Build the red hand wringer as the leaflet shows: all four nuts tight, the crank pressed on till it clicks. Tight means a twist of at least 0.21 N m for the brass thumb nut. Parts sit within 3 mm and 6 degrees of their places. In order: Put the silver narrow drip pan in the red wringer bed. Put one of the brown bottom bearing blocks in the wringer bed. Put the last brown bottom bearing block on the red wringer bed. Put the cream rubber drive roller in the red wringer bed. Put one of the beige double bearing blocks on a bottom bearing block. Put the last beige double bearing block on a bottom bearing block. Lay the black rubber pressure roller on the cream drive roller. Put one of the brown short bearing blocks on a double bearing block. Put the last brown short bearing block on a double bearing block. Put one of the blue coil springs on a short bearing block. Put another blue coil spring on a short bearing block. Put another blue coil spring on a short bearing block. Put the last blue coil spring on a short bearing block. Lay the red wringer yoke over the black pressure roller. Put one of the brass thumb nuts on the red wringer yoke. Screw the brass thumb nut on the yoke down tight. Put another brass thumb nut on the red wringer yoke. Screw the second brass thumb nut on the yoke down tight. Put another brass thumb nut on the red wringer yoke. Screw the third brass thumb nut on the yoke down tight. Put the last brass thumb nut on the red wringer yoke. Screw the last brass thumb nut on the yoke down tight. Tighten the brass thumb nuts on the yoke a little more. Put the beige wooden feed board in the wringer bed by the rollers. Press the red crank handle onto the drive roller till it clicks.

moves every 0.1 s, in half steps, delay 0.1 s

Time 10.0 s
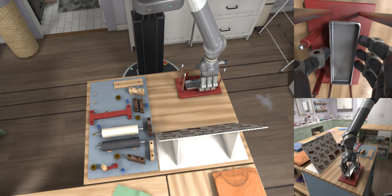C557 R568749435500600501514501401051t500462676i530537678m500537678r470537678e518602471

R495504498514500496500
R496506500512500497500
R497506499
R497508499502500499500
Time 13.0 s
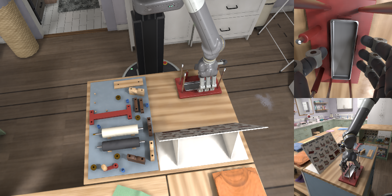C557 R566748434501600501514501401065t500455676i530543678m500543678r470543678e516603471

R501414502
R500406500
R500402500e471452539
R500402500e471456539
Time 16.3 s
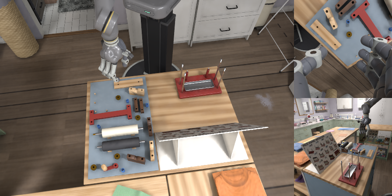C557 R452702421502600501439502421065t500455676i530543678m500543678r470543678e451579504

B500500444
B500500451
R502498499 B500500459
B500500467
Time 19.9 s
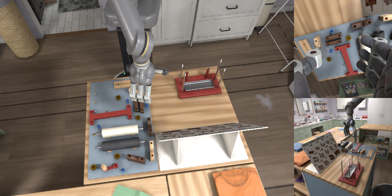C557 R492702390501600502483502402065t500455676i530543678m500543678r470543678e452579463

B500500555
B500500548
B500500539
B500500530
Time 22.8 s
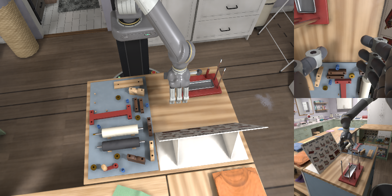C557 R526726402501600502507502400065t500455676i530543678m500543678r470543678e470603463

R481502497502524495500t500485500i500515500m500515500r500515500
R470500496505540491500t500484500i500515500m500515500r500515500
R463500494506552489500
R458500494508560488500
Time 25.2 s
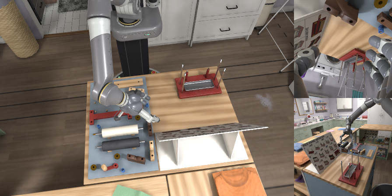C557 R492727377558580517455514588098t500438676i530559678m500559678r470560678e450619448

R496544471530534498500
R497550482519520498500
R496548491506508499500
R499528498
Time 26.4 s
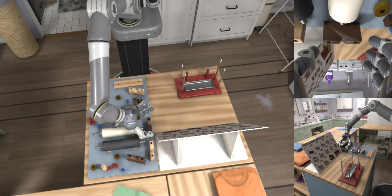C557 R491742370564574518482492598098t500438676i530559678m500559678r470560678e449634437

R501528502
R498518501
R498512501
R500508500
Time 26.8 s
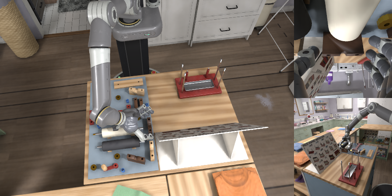C557 R491749370564574518481492598098t500438676i530559678m500559678r470560678e449638435

hold
hold
hold
Rt500509500i500492500m500492500r500492500
Rt500503500i500498500m500499500r500499500
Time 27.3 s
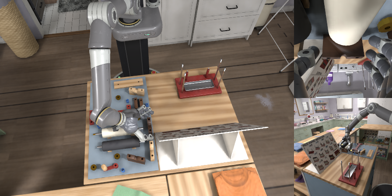C557 R491750370564574518482493598098t500438676i530559678m500559678r470560678e449638435

Rt500511500i500495500m500495500r500495500
Rt500504500i500495500m500495500r500495500
Rt500501500m500495500r500495500
Rt500503500i500495500m500495500r500495500
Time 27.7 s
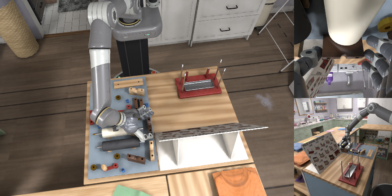C557 R491750370564574518482493598084t500446676i530554678m500554678r470554678e449638435

Rt500507499
Rt500518498i500493500m500492500r500493500
Rt500525496i500489499m500487499r500489499
Rt500518498i500493499m500487499r500493499
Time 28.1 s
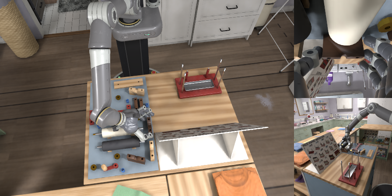C557 R491750370564574518482493598080t500449676i530548678m500553678r470549678e449638435

Rt500513498i500494499m500483498r500494499
Rt500506499i500499500m500484499r500499500
Rt500504500i500502501m500486500r500502501
Rt500502500i500504501m500487500r500504501
Rt500502500m500489500
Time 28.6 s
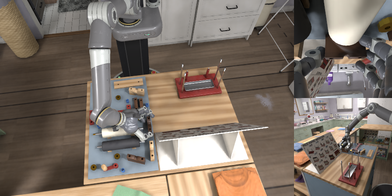C557 R491750370564574518482493598080t500453676i530541677m500556678r470541678e449638435

Rt500502500i500503500r500503500
Rt500502500
R500486500t500502500i500502500m500492500r500502500e492492506
R501464502
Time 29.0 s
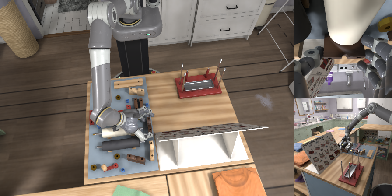C557 R491750370564574518482492598080t500450676i530544678m500554678r470545678e449638435

R506442508
R512430519t500503500i500501500r500501500
R522428532
R533430547i500501500
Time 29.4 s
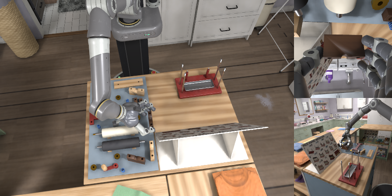C557 R493737373564575517482493598081t500449676i530545678m500553679r470546678e449630439

R545432563r500501500
R554432579
R558434588
R562438589
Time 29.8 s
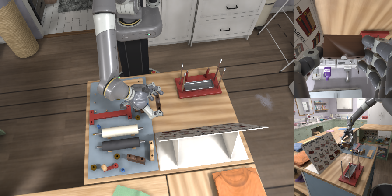C557 R504722388564575517482493598081t500449676i530546678m500553679r470546678e455613452

R565442590
R566444591t500503499
R567446593e519448583
R567448593500500500500e517454584
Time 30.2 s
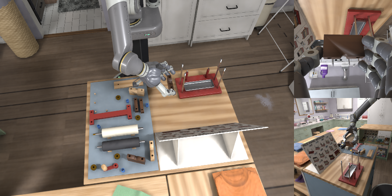C557 R519709408564575517482493598081t500449676i530546678m500553679r470547678e461598470

R562456589t500503500
R557466580
R541484560
R524504535
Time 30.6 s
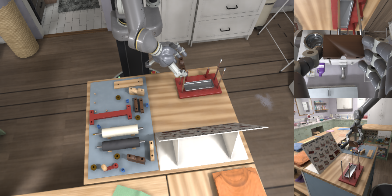C557 R533700426564575516483494598081t500448676i530546678m500552679r470547678e466589488

R512512517
hold
hold
hold
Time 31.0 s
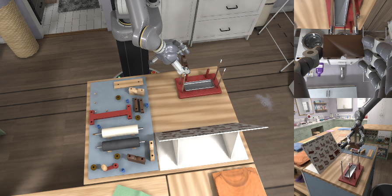C557 R535702430564575517482493598081t500448676i530546678m500552679r470547678e467589491

R500500500
hold
R500506504502498499500
R501510506502496499500
R499510503
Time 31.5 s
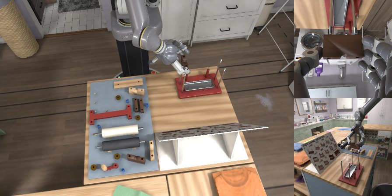C557 R535703430564574518481492598081t500448676i530546678m500552679r470547678e467589490

R498508501501498502500
R499506503
R501506502500500500500
R500508500
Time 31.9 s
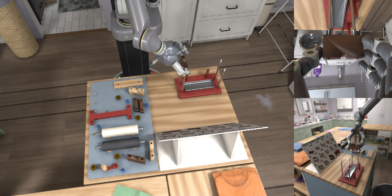C557 R535704431564575519480492598081t500448676i530546678m500552679r470547678e467589488

R501508502
hold
hold
hold
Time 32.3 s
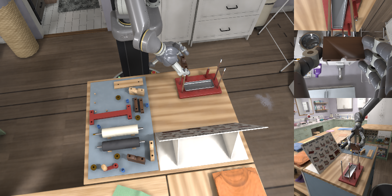C557 R535706431564575519480492598081t500448676i530546678m500552679r470547678e467590488

hold
R500492500
R502488499
R500486500
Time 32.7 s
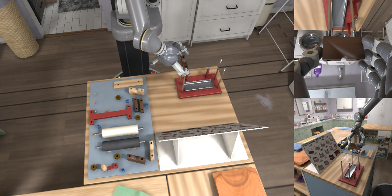C557 R535705431564575519480492598081t500448676i530546678m500552679r470547678e467589488

R498488501
R497492499
hold
hold
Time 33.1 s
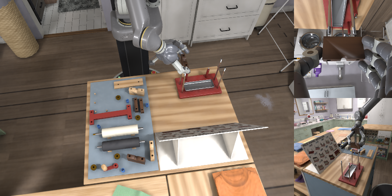C557 R535702431564575519480492598081t500448676i530546678m500552679r470547678e467589490

hold
R503508501499500503500
R503514501499502503500
R503512501499502503500
R500508500
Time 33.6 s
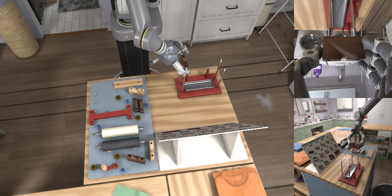C557 R535704431563575518481492598081t500448676i530546678m500552679r470547678e467589489

R500506500
R501506502
R501506502
R500504500
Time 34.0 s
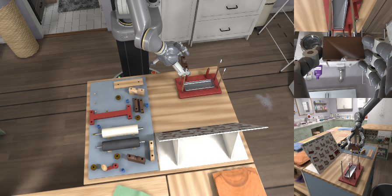C557 R535706431563576518481492598081t500448676i530546678m500552679r470547678e467589489

R500502500
hold
hold
hold
R500510500
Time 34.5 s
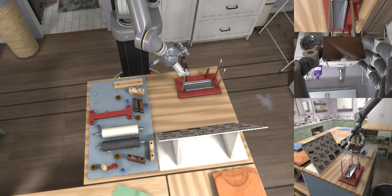C557 R536707431563576518481492598081t500448676i530546678m500552679r470547678e467589488

R500520500
R499518498
R499510498
R498508501
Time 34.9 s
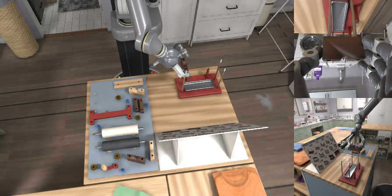C557 R536710431563576518481492598081t500448676i530546678m500552679r470547678e467590486

R499508503
R500514500
R500522500
R498530501
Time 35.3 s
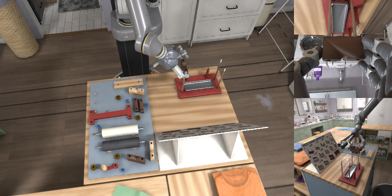C557 R536713431563576518481493598081t500448676i530546678m500552679r470547678e467591483

R498536501
R498538501
R497538499
R498538501
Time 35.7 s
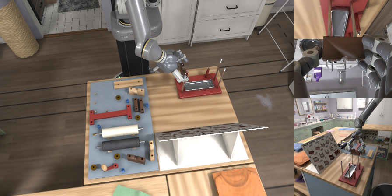C557 R535720431563576518481492598081t500448676i530546678m500552679r470547678e467594478

R500538500
R500538500
R501538497
R500538500
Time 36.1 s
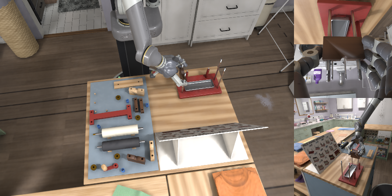C557 R535728431563576518481492598081t500448676i530546678m500552679r470547678e468597472

R500536500e494518470
R501538502e492520471
R502538504
R501538502
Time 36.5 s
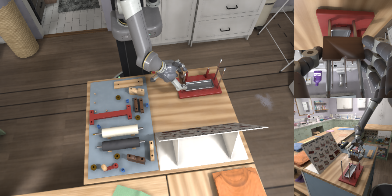C557 R536738431563576518481492598081t500448676i530546678m500552679r470547678e467603463

R501536502
R501534502
R499530503
R500522500
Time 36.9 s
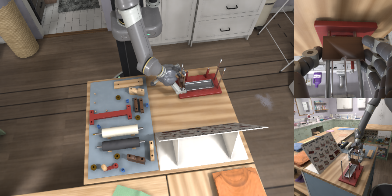C557 R536745431563576518481492598080t500448676i530546678m500552679r470547678e466607458

R500514500
hold
R500500500
hold
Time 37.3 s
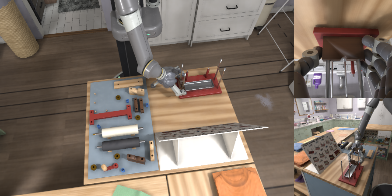C557 R536749431563576518481493598080t500448676i530546678m500552679r470547678e466609455

hold
Rt500502500m500497500
Rt500499500m500499500
Rt500498500i500502500m500502500r500502500
Rt500497500i500503500m500503500r500503500
Rt500496500i500505500m500504500r500505500
Rt500493500i500511500m500507500r500510500
Rt500495500m500504500
Rm500501500r500508500
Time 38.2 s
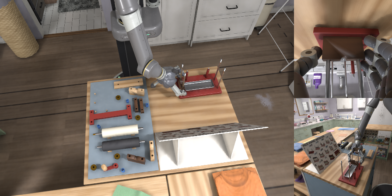C557 R536749431563576518481493598090t500443676i530551678m500556679r470551678e466609456

Rr500506500
Rr500502500
R500490500m500500499
R498474501r500499500
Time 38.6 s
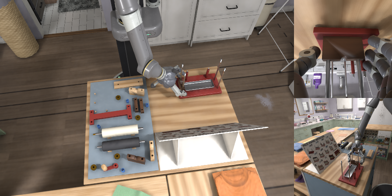C557 R536749431563576518481492598094t500440676i530558678m500558679r470559678e466609456

R498460501
R500454500
R500462500
R498482501
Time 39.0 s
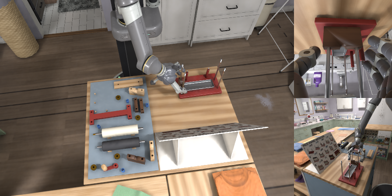C557 R536741431563576517481493598094t500440676i530558678m500558678r470558678e467604462

R500496500
hold
hold
hold
